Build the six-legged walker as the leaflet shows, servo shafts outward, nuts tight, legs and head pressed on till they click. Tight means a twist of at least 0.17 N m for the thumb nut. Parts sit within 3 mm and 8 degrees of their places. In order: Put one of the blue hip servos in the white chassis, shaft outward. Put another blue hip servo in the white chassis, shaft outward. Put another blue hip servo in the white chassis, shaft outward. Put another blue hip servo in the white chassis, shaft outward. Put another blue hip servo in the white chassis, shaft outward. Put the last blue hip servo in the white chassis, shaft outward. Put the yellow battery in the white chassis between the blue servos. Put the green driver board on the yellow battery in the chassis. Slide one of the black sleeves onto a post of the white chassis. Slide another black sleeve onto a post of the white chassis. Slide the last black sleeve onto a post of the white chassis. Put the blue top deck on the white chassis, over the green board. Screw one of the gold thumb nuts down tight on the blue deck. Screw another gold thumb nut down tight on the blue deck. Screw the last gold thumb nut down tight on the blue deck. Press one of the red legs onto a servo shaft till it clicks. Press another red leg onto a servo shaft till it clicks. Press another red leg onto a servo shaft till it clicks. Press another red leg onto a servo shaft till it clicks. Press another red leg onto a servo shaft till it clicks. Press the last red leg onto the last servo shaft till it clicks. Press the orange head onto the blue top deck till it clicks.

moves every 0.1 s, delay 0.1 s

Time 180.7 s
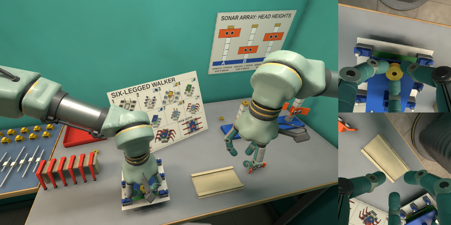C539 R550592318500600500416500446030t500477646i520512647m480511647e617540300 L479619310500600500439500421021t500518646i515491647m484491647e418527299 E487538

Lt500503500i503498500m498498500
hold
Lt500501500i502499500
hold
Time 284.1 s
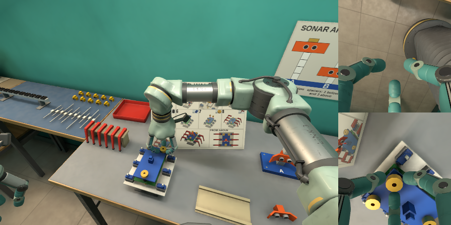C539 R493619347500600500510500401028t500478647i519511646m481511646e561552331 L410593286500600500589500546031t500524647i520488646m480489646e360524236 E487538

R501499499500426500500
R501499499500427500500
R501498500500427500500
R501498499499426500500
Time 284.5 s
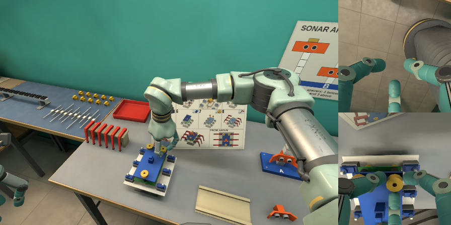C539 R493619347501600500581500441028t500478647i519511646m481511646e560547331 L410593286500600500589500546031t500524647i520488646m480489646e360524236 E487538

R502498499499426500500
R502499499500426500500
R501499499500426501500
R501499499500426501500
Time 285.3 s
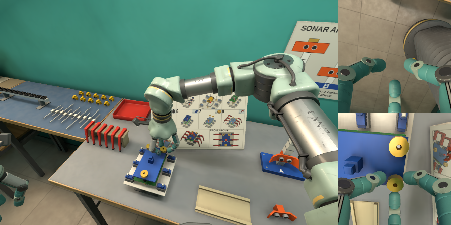C539 R493619347500600500550500586028t500478647i519511646m481511646e559539330 L410593286500600500589500546031t500524647i520488646m480489646e360524236 E487538

R502499499500426500500
R502499499500426500500
R501499499500435500500
R501499499500457500500
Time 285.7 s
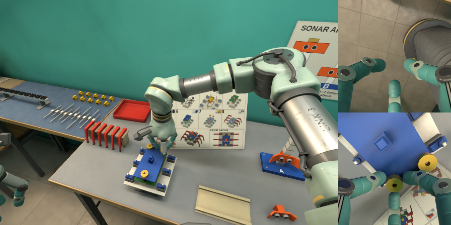C539 R493619347500600500470500595028t500478647i519511646m481511646e558536330 L410593286500600500589500546031t500524647i520488646m480489646e360524236 E487538

R501499499500478500500
hold
hold
hold
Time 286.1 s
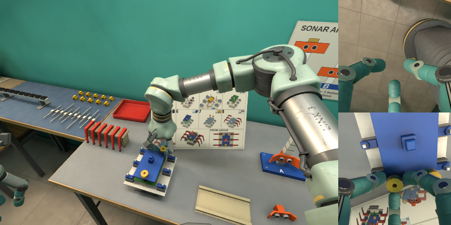C539 R493619347500600500444500583028t500478647i519511646m481511646e558536330 L410593286500600500589500546031t500524647i520488646m480489646e360524236 E487538

hold
hold
hold
R501500499
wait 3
Rt500503500i498499500m502499500
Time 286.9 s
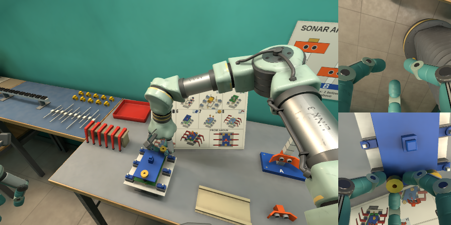C539 R493620347500600500444500583028t500478647i519511646m481511646e557536330 L410593286500600500589500546031t500524647i520488646m480489646e360524236 E487538

Rt500505500i496498500m504498500
Rt500505500
Rt500505500i496498500m504498500
Rt500500499i498499500m501500500
Rt500504498i496497498m505497498
Rt500508496i491495495m509495495
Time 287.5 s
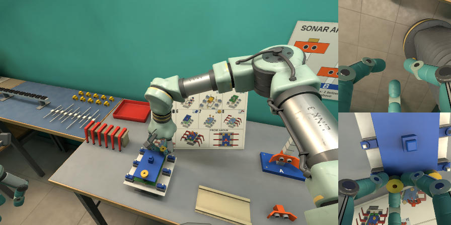C539 R493620347500600500444500583021t500482647i516509647m484509647e557536330 L410593286500600500589500546031t500524647i520488646m480489646e360524236 E487538

Rt500511495i488493493m513493493
R501498499500501500500
R501498499500511500500
R501498500500525500500t500509496
R501498500500544500500
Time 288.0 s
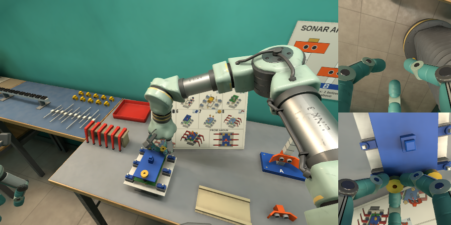C539 R493620347500600500453500588019t500483646i515508646m485509646e557536330 L410593286500600500589500546031t500524647i520488646m480489646e360524236 E487538

R501498499500558500500t500508497i490496495m509493495
R501498499500568500500t500506497i491498496m507494496
R501498499501572500500t500507497e502514502
R501498499501574500500t500508497i490496495m509493495
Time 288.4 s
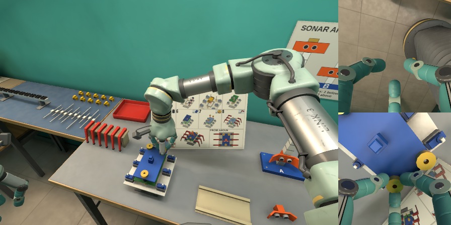C539 R493620347500600500521500598019t500483646i515508646m485509646e558539330 L410592286500600500589500546031t500524647i520488646m480489646e360524236 E487538

R501498499501574500500t500509496i489495494m511492494
R502498499500574501500i488495494
R502498499500574501500
R502498499500574500500
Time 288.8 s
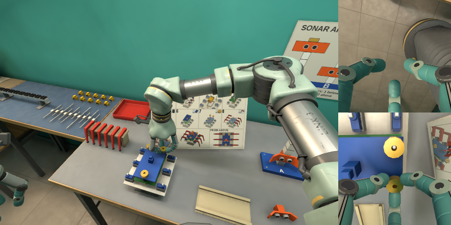C539 R493619347500600500587500550019t500483646i515508646m485509646e560543330 L410592286500600500589500546031t500524647i520488646m480489646e360524236 E487538

R501498499500574500500
R501498499500574500500
R501498499500574500500
R501498499500574500500
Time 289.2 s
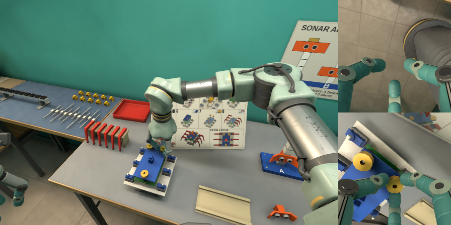C539 R493619347500600500595500469019t500483646i515508646m485509646e561547331 L410592285500600500589500546031t500524647i520488646m480489646e360524236 E487538

R501498498500574500500
R501498498500574500500
R501498498500574500500
R501498498500574500500
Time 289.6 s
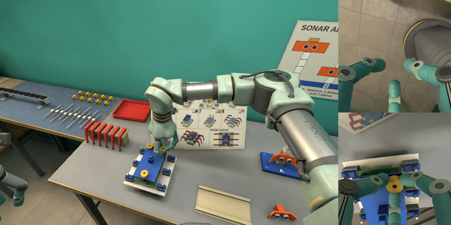C539 R493619347500600500541500409019t500483646i515508646m485509646e562551331 L410592285500600500589500546031t500524647i520488646m480489646e360524236 E487538

R501498498500574500500
R501498499500574499500i487496494m511491494
R501498499500574500500
R500498499500574500500
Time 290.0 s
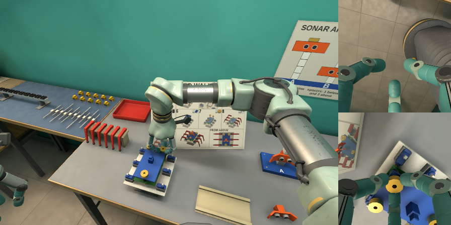C539 R493619347500600500460500409019t500483646i515509646m484509646e562556331 L410592285500600500589500546031t500524647i520488646m480489646e360524236 E487538

R500498499500574500500
R500498499500574500500
R501498499500574500500
R501498499500574500500
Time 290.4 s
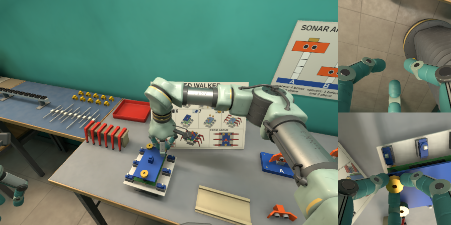C539 R493620347500600500405500469019t500483646i515509646m484508646e562562330 L410592286500600500589500546031t500524647i520488646m480489646e360524236 E487538

R501498499500572500500
R501498499500555500500
R501498499500532500500
hold
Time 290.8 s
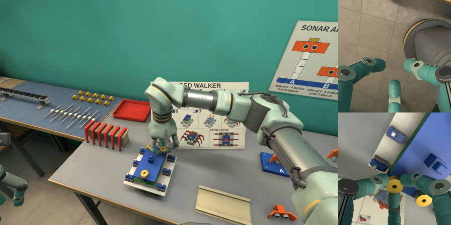C539 R493620347500600500406500534019t500483646i515509646m484508646e562567330 L410592286500600500589500546031t500524647i520488646m480489646e360524236 E487538

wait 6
R501497500
hold
hold
Rt500508497i490497496m510493495
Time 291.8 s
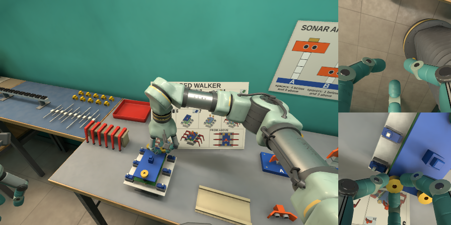C539 R493619347500600500407500537019t500482647i515509646m484508646e561567330 L410592286500600500589500546031t500524647i520488646m480489646e360524236 E487538

Rt500503499i496499498m504497498
Rt500499500i501500500m499500500
Rt500498500i501501500m498501500
Rt500497500i502502500m497501500
Rm498501500
Rt500499499
